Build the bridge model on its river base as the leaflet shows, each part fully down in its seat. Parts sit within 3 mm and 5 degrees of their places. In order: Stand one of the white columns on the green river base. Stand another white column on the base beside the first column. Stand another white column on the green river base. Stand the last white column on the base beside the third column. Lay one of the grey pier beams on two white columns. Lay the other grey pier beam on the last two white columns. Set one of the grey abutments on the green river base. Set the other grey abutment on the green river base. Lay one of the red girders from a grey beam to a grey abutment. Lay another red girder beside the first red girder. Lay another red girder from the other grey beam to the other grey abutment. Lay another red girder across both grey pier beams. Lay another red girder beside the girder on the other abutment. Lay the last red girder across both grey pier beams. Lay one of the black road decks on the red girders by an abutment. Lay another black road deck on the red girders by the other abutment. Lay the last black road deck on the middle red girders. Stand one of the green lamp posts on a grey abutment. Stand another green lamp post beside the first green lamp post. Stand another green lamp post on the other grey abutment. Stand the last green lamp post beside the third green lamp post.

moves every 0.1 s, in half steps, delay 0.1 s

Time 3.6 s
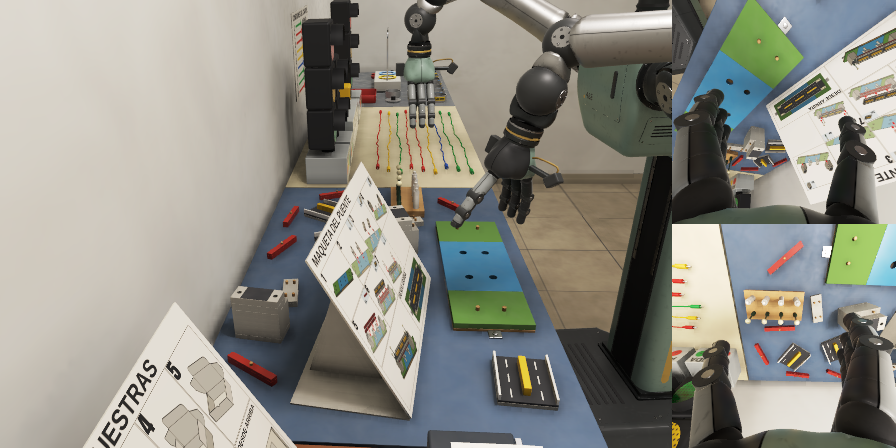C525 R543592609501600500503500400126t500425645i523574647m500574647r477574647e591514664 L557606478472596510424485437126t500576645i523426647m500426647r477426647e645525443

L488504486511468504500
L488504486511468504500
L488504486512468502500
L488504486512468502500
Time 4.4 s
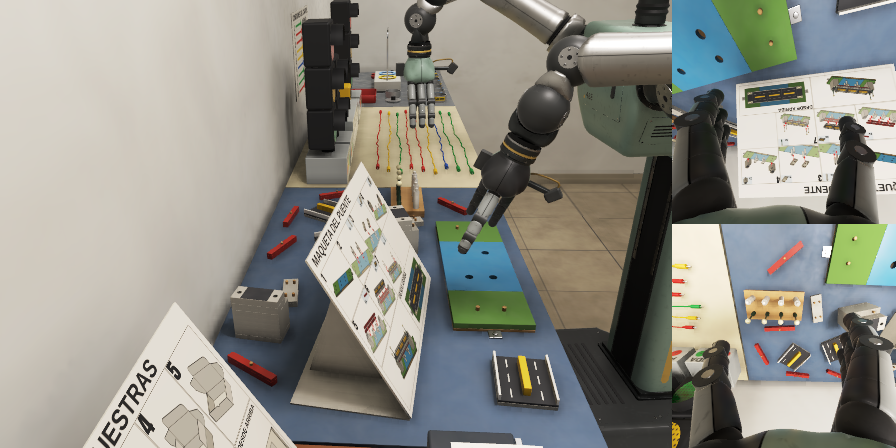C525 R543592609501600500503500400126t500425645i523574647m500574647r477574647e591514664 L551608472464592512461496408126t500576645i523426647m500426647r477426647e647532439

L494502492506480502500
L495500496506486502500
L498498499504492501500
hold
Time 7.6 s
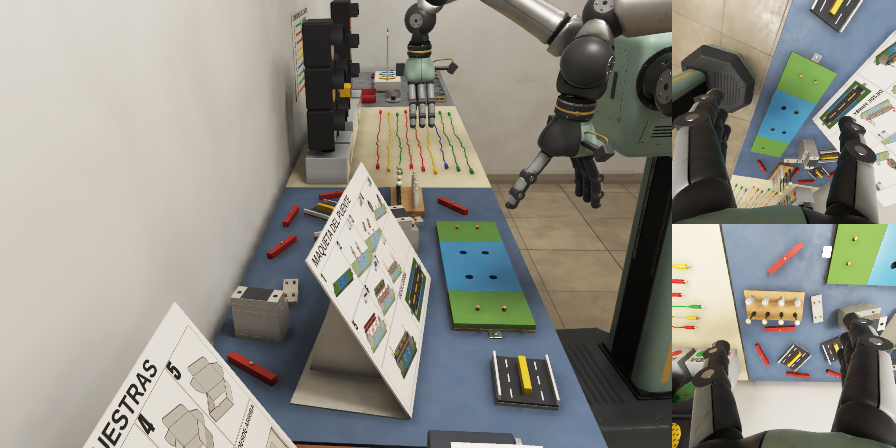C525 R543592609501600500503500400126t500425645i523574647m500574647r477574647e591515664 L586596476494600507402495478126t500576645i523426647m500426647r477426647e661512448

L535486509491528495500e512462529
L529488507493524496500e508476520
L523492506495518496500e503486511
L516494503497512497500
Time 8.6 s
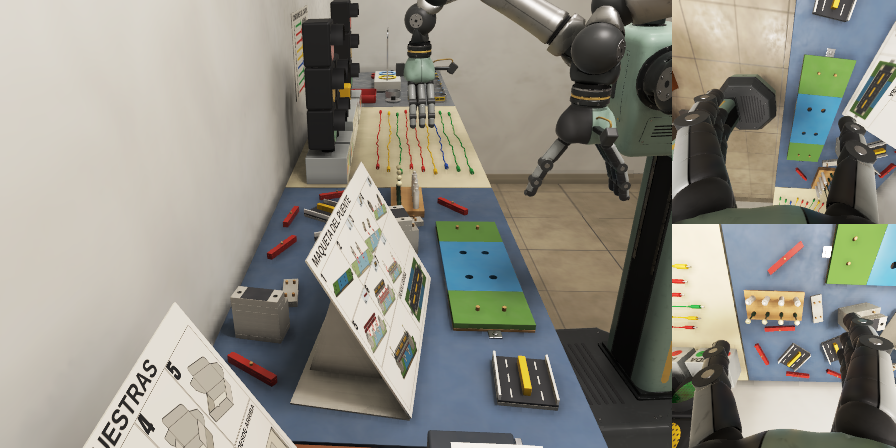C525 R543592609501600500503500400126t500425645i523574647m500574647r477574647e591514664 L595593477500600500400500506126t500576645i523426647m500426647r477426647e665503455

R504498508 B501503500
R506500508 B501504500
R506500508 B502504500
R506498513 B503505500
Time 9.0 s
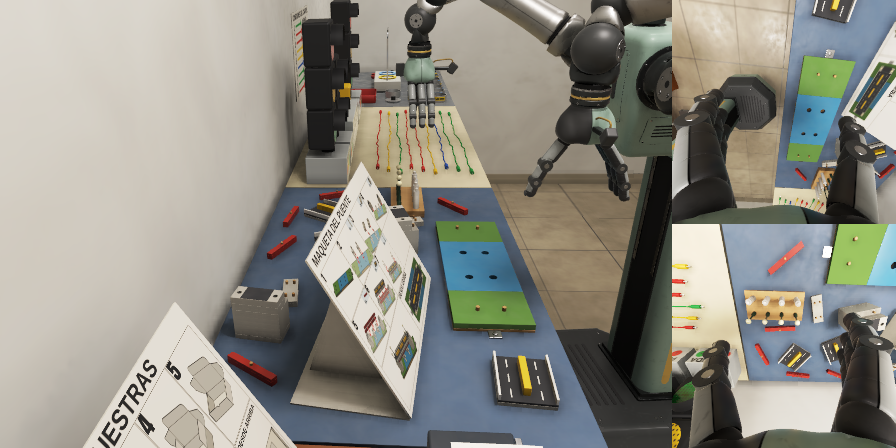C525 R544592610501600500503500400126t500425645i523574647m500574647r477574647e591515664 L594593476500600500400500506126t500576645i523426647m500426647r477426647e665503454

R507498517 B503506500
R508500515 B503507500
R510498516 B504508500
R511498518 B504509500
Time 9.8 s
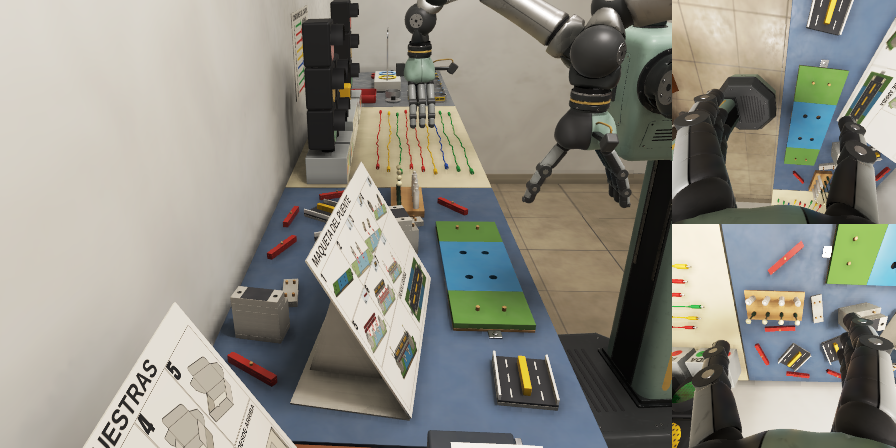C525 R544592610500600500503500400126t500425645i523574647m500574647r477574647e591515664 L591593469500600500400500506126t500576645i523426647m500426647r477426647e661503446

R513498525e513498519 B506512500
R514500528e512500521 B506513500
R514498530e514502521 B506513500
R514496528e514500521 B506513500
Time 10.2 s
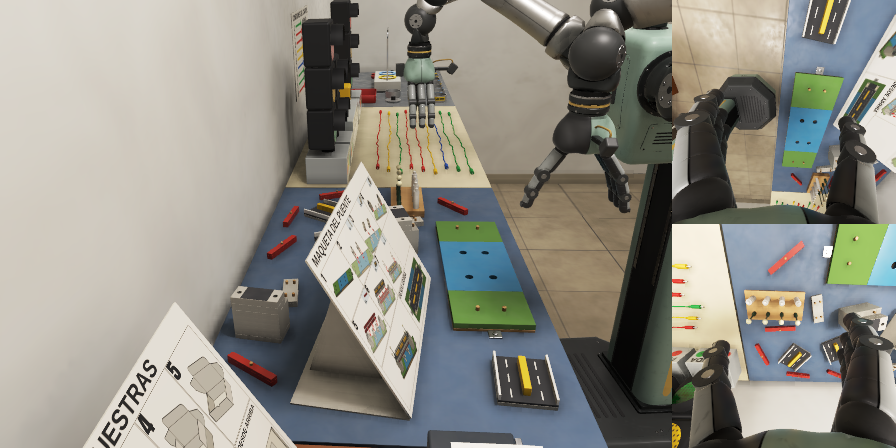C525 R543593610501600500503500400126t500425645i523574647m500574647r477574647e592514664 L589593464500600500400500506126t500576645i523426647m500426647r477426647e659503441

R515498530e514500521 B506514500
R515500530e516500522 B507515500
R515500532e516500522 B507515500
R513498532e516500522 B507515500
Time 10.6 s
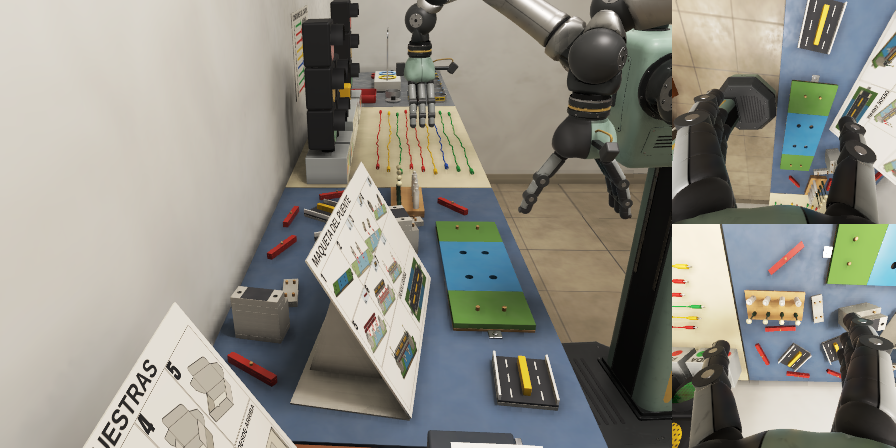C525 R544592610500600500503500400126t500425645i523574647m500574647r477574647e593514663 L586593458500600500400500506126t500576645i523426647m500426647r477426647e657503435

R515498532e519500521 B507515500
R517500533e519500521 B507515500
R517498533e519500521 B507515500
R517498533e519500521 B507516500
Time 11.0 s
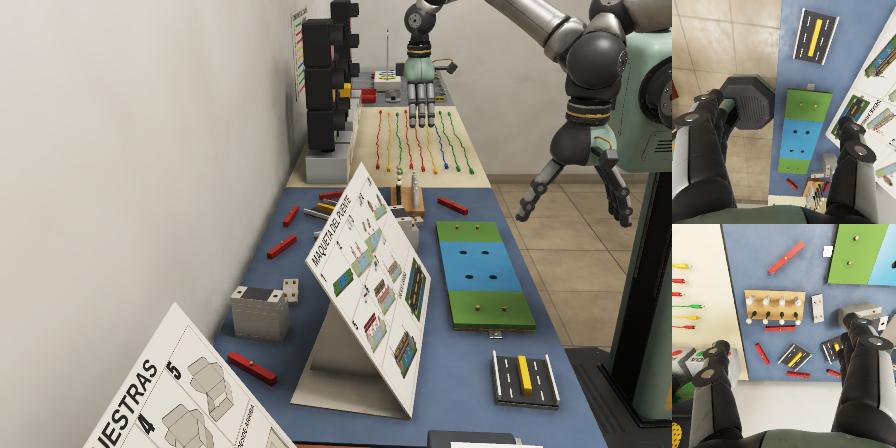C525 R543592610500600500503500400126t500425645i523574647m500574647r477574647e595514662 L583593451500600500400500506126t500576645i523426647m500426647r477426647e654503429

R515500530e519500519 B507516500
R515498530e520500517 B507515500
R515498532e520500517 B507515500
R515498532e520500517 B507515500
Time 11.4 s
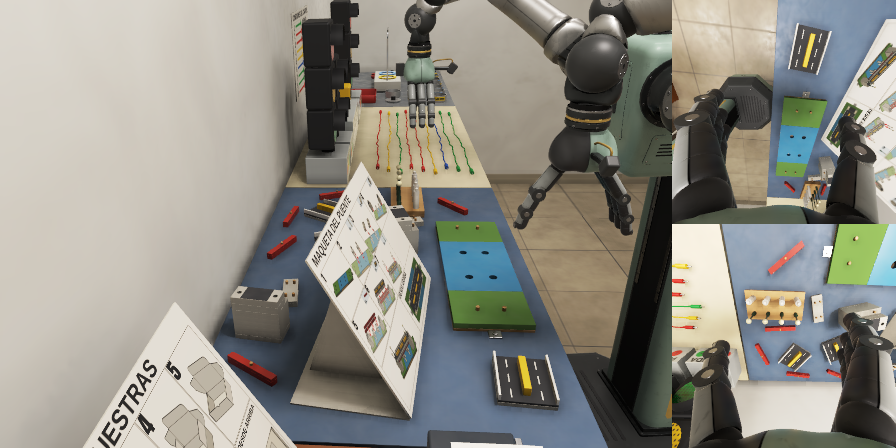C525 R543592610500600500503500400126t500425645i523574647m500574647r477574647e596514660 L580593444500600500400500506126t500576645i523426647m500426647r477426647e651503422

R515500530e520500515 B506514500
R515500530e520500515 B506514500
R515498530e518500514 B506514500
R512498527e517500512 B506513500
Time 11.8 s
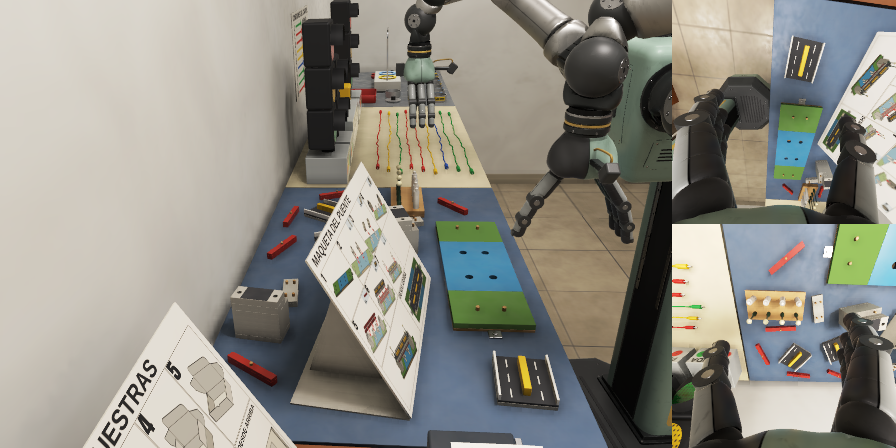C525 R544592610500600499503499400126t500425645i523574647m500574647r477574647e599515658 L578593438500600500400500506126t500576645i523426647m500426647r477426647e648503415

R511498525e517500512 B506512500
R513500525e517500512 B506512500
R513500525e516498509 B506512500
R513500523e516498509 B505511500
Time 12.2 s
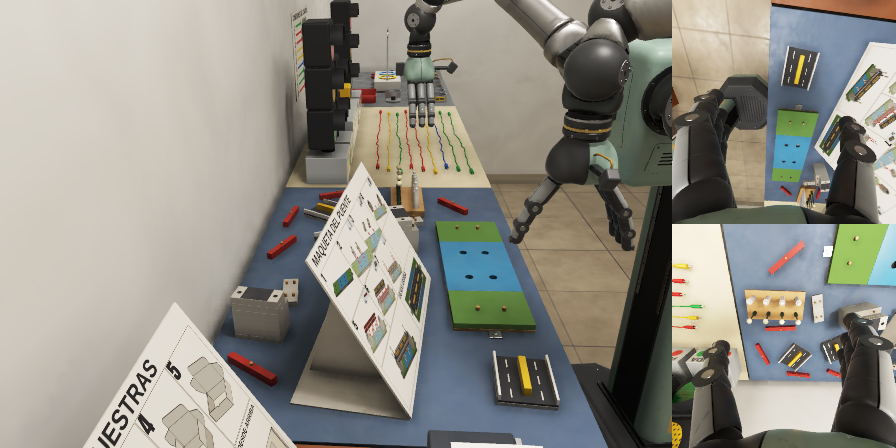C525 R543592610500600499503499400126t500425645i523574647m500574647r477574647e601515655 L575593432500600500400500506126t500576645i523426647m500426647r477426647e645503409

R510498520e514500509 B504510500
R510498520e513500506 L504498501 B504510500
R511498518e511498506 B504509500
R510498516e511498506 B504508500
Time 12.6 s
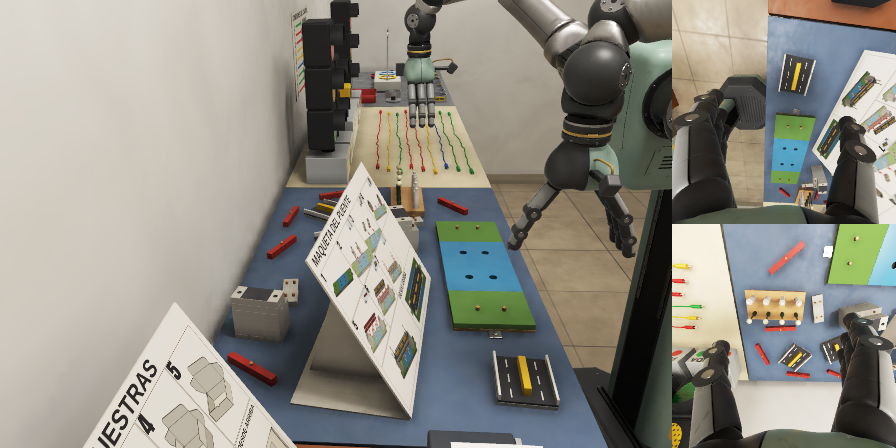C525 R543592610500600499503499400126t500425645i523574647m500574647r477574647e603515652 L573593427500600500400500506126t500576645i523426647m500426647r477426647e643503404

R508500515e510500503 B504507500
R506500513e508500502 B503506500
R507498511e506498502 B502505500
R507498511 B502504500
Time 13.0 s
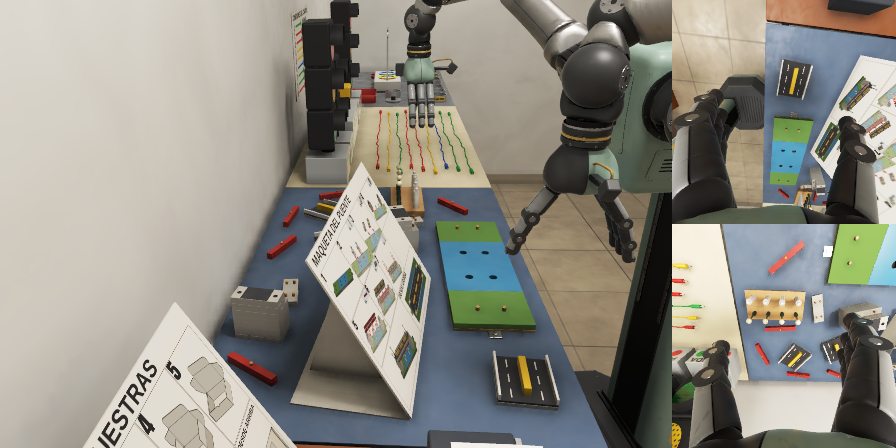C525 R543592610500600500503500400126t500425645i523574647m500574647r477574647e604515651 L572593424500600500400500506126t500576645i523426647m500426647r477426647e642503402

R506498508 B502503500
B501503500
R503500503
hold
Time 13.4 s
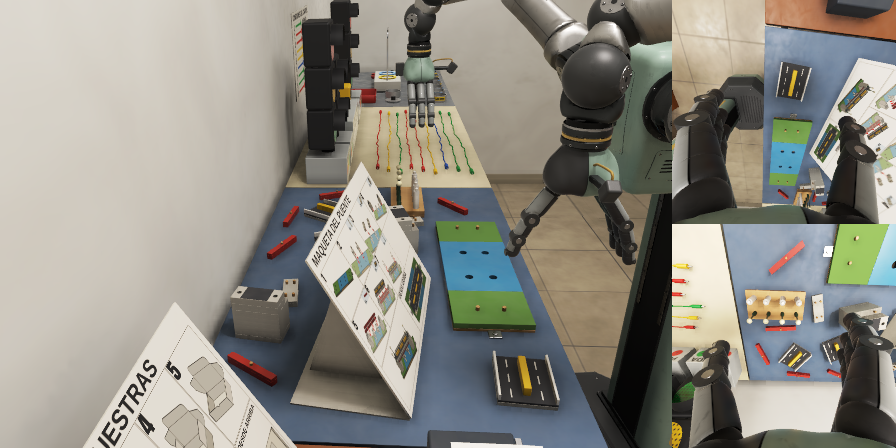C525 R543592610501600500503500400126t500425645i523574647m500574647r477574647e604515650 L571593423500600500400500506126t500576645i523426647m500426647r477426647e641503400

hold
hold
hold
hold
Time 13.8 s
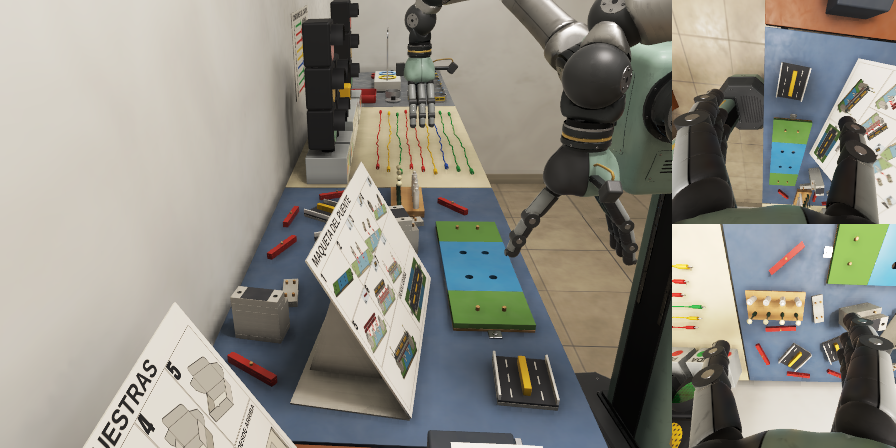C525 R544592610500600500503500400126t500425645i523574647m500574647r477574647e604515650 L571593423500600500400500506126t500576645i523426647m500426647r477426647e641503400

E498500
E481503
E452508
E423513
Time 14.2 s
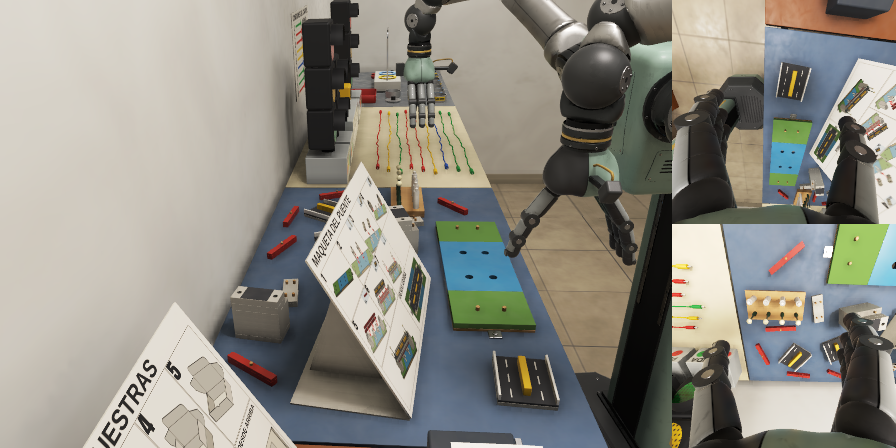C525 R543592610501600500503500400126t500425645i523574647m500574647r477574647e604515650 L571593423500600500400500506126t500576645i523426647m500426647r477426647e641503400

E408515
E416514
E443510
hold
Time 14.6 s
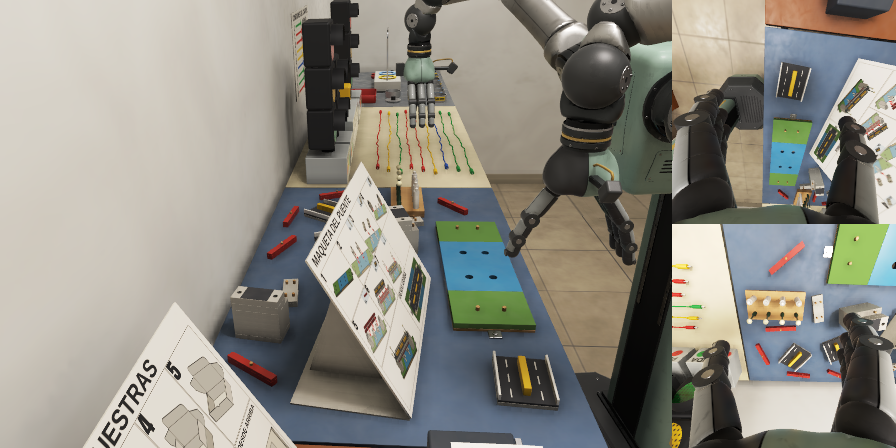C525 R543592610501600500503500400126t500425645i523574647m500574647r477574647e604515650 L571593423500600500400500506126t500576645i523426647m500426647r477426647e641503400

hold
hold
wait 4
Ri500504498r500504498
Ri500513494r500513494
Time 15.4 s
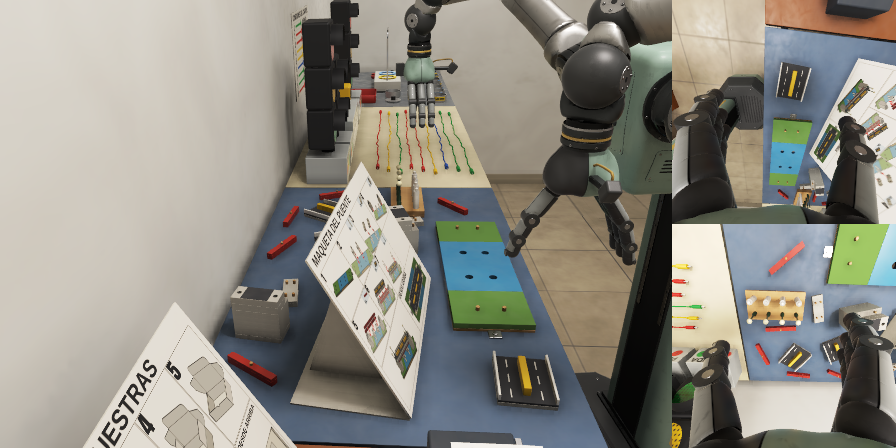C525 R543592610501600500503500400126t500425645i523574647m500574647r477574647e604515650 L571593423500600500400500506126t500576645i523426647m500426647r477426647e641503400

Ri500519490r500519490
Ri500524485r500524485
Ri500518487r500518487
hold
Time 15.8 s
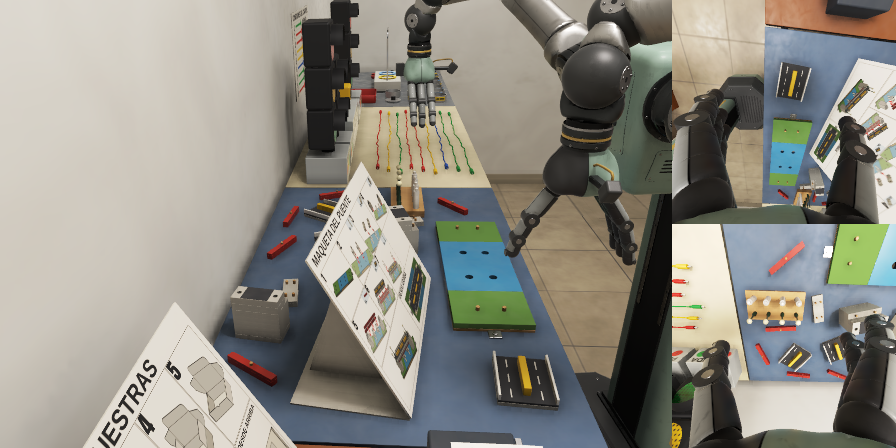C525 R543592610501600500503500400126t500425645i523594636m500574647r477594636e604515650 L571593423500600500400500506126t500576645i523426647m500426647r477426647e641503400

Ri500505496r500505496
hold
Rt500502500i500501499m500499500r500501499
R502506498t500505500m500495500
R501514496500502500500t500508500m500492500
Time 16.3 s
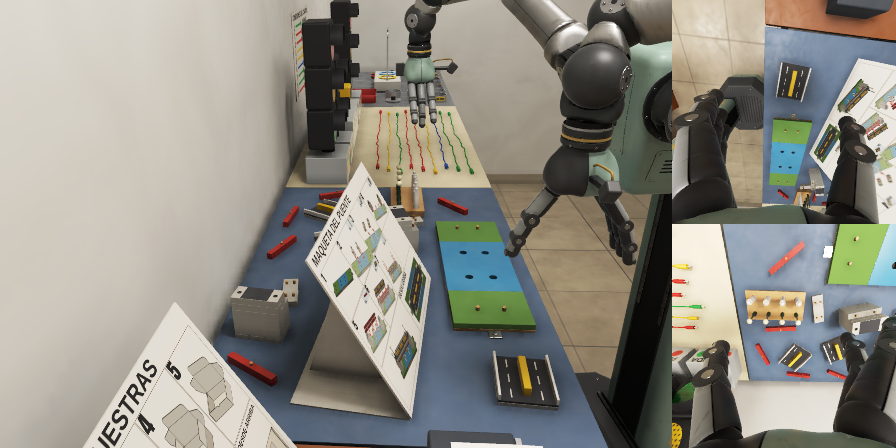C525 R543593610500600500503500400126t500425645i523602629m500573647r477602629e604515650 L571593423500600500400500506126t500576645i523426647m500426647r477426647e641503400

R501524494t500510500m500490500
R502532489500504500500t500511500m500490500
R502536488t500509500m500489500
R502538488500504502500t500507500m500489500
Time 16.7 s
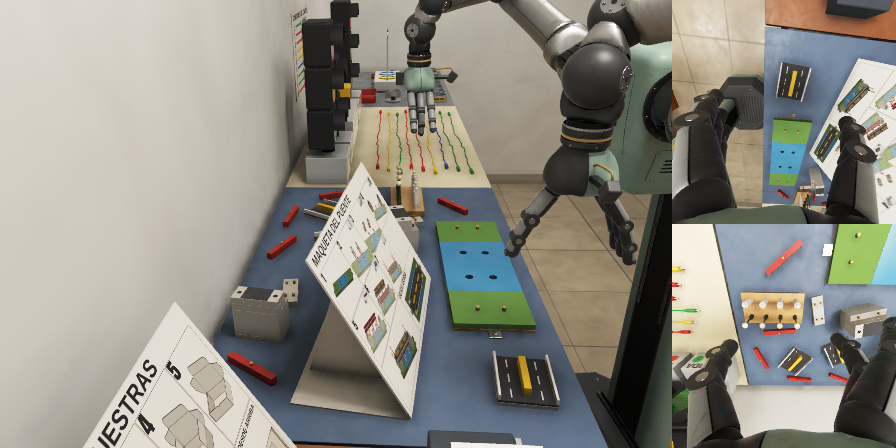C525 R543599608501600500500500400107t500436645i523602629m500561647r477602629e602517650 L571593423500600500400500506126t500576645i523426647m500426647r477426647e641503400

R502536488t500506499m500489499
R500534490500504500500t500506499m500489499
R500536490t500507500m500489500e485506496
R500536488500504500500t500508500m500489500e485506496
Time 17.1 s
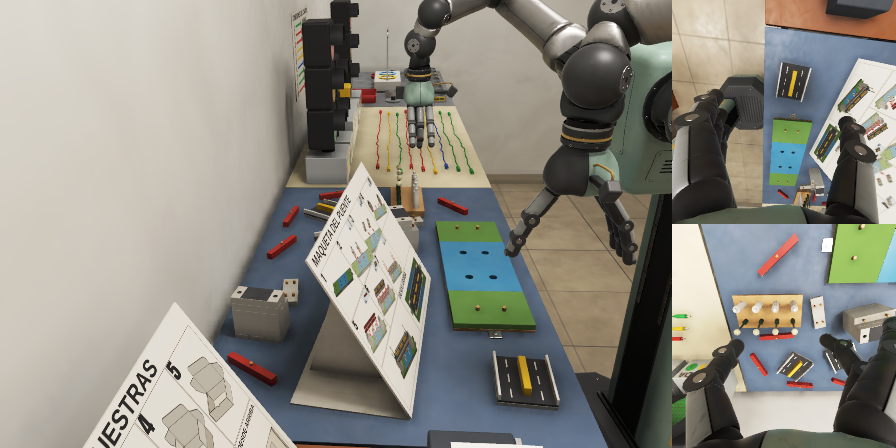C525 R543607606501600500498500400087t500444645i523602629m500548646r477602629e599520650 L571593423500600500400500506126t500576645i523426647m500426647r477426647e641503400

R500536488t500508500m500488500e486510498
R502536489498504500500t500509500m500488500e486512498
R502536489t500509500m500488500
R502536488500504502500t500509500m500488500
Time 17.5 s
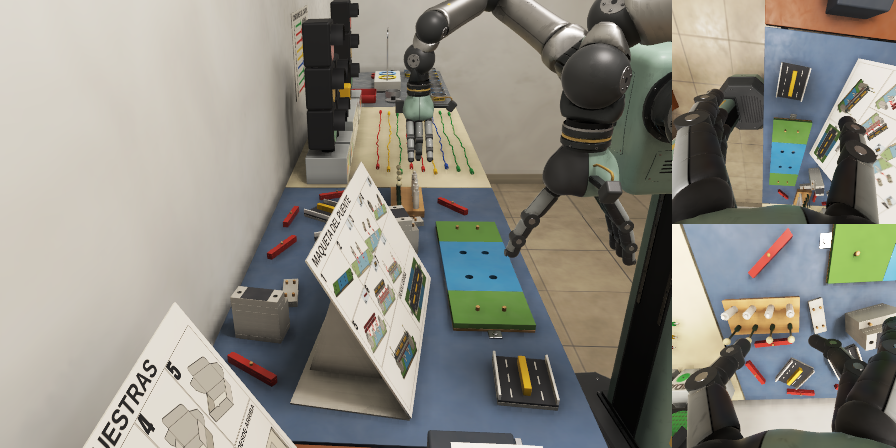C525 R543615603501600500495500400066t500452645i523602629m500535646r477602629e596522650 L571593423500600500400500506126t500576645i523426647m500426647r477426647e641503400

R500532490t500509500m500490500
R500526490500502500500t500509500m500495500e484518501
R501518494t500510500m500496500e488520502
R502512498t500511500m500498500e492518503
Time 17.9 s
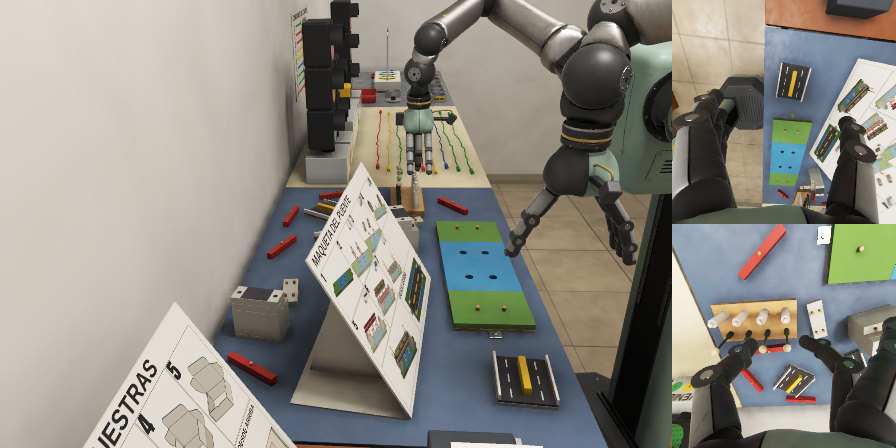C525 R543622601501600500493500400046t500461645i523602629m500525647r477602629e592525649 L571593423500600500400500506126t500576645i523426647m500426647r477426647e641503400

Rt500512500
R502500500t500503499i500500501m500495499r500500501
Rt500509498i500498502m500485496r500498502
Rt500503499i500500501m500501500r500500501
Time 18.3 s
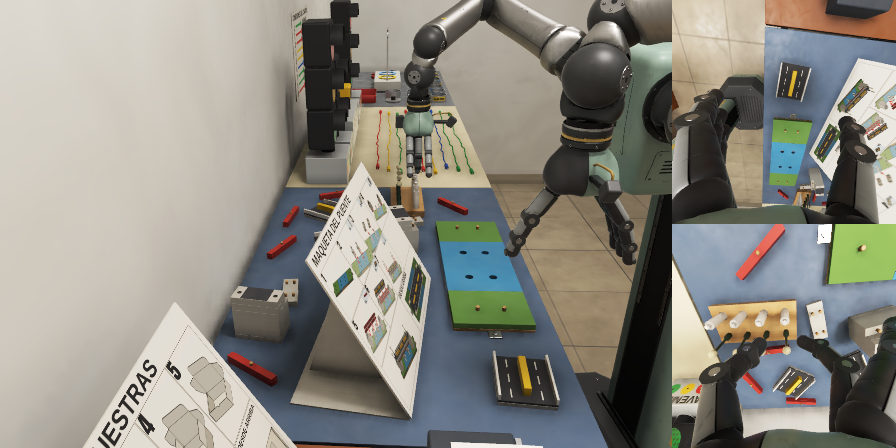C525 R543624601501600500493500400033t500471645i523603629m500521646r477603629e591527649 L571593423500600500400500506126t500576645i523426647m500426647r477426647e641503400

Rm500501500
Rt500502501i500501499m500508502r500501499
R504498499
hold
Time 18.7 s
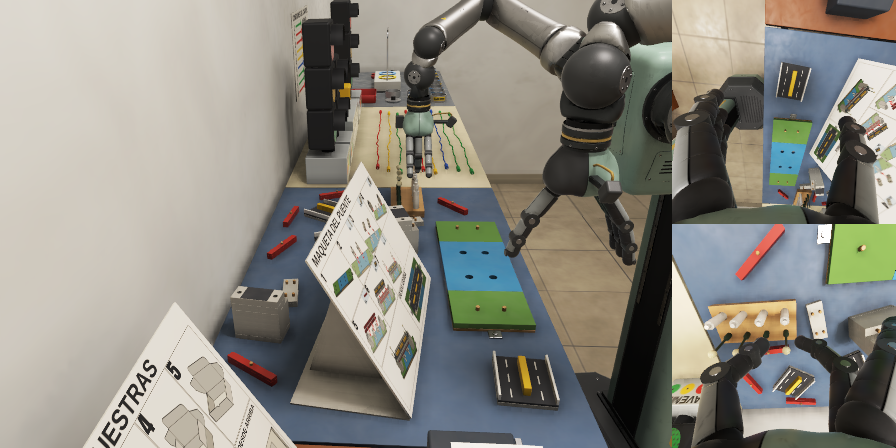C525 R543624600501600500493500400030t500474645i523602629m500522646r477602629e591527649 L571593423500600500400500506126t500576645i523426647m500426647r477426647e641503400

hold
hold
R502504500500510500500t500501500m500499500
R502510500500518500500t500504499i500498501m500494499r500498501
R502516500498526500500t500502500i500501500m500499500r500501500
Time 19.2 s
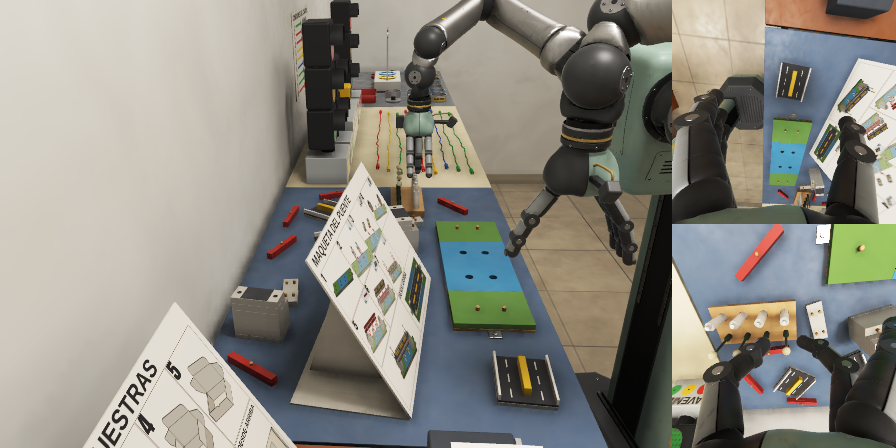C525 R543624600501600500490500401030t500475645i523602629m500522646r477602629e591528649 L571593423500600500400500506126t500576645i523426647m500426647r477426647e641503400

R502520500498532502500t500503499i500500501m500497499r500500501
R500522500500536502500t500501500i500501499m500502501r500501499
R500522500500536500500
R502524500500534500500
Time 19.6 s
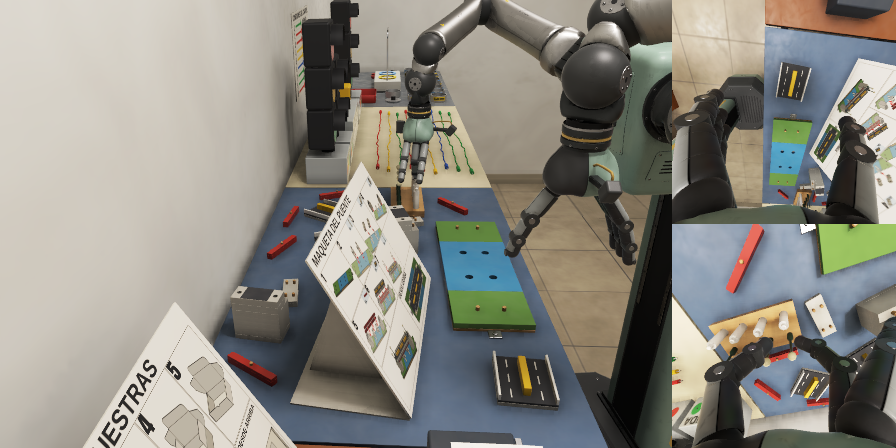C525 R543628600500600499467499406024t500478645i523603629m500520646r477603629e590530650 L571593423500600500400500506126t500576645i523426647m500426647r477426647e641503400

R502524500500534500500t500499500e492508499
R502524500500530500500i500502498r500502498
R502526500500522502500e490522504
R502530500498512500500i500502498r500502498e491532507
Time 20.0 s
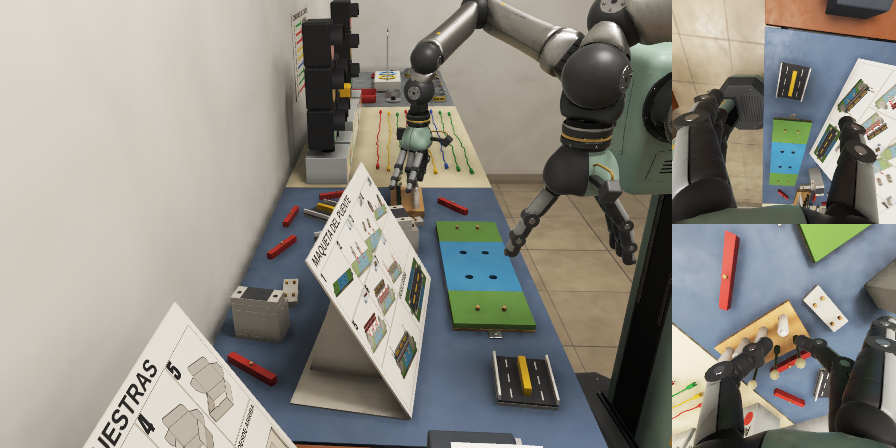C525 R543634600500600500444500417026t500478645i523598633m500521647r477598633e588533650 L571593423500600500400500506126t500576645i523426647m500426647r477426647e641503400

R502530500i500505496r500505496e492526503
R502528500
R502522500
R502514500500500502500
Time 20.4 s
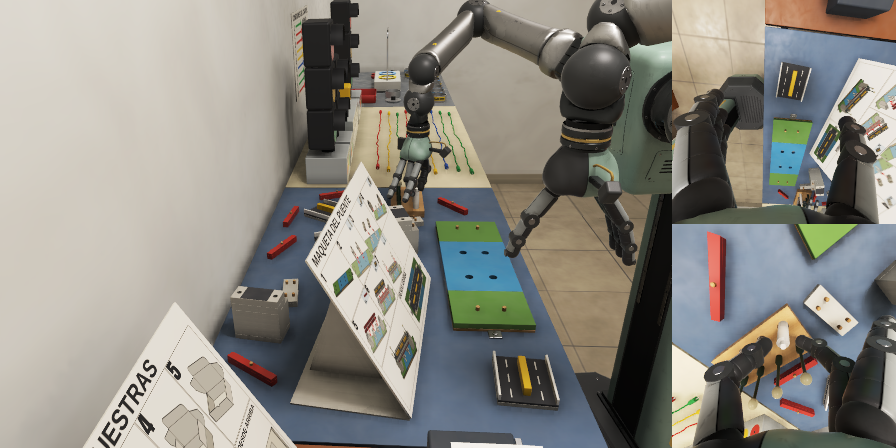C525 R543641600500600499440499420027t500477645i523599632m500521647r477599632e586538651 L571593423500600500400500506126t500576645i523426647m500426647r477426647e641503400

R502510500i500502498r500502498e496514501
R502506502e496514503
Re498506500
Ri500502498r500502498
